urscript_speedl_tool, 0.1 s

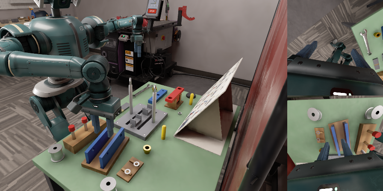R -122 376 441, 0 100 0, -93 0 36, 38. L -38 341 1214, 0 100 0, 22 0 -98, 110. Base. Camera 522, 1 49 87, 100 -1 0

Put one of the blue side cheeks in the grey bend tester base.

speedl(in_tool([0.014, -0.004, 0.085, -0.03, 0.00, 0.00]), a=5) # right
rq_move(151) # right
speedl(in_tool([0.000, 0.000, 0.000, 0.00, 0.00, 0.00]), a=5) # left
rq_move(0) # left
set_base([0.000, 0.000, 0.00])
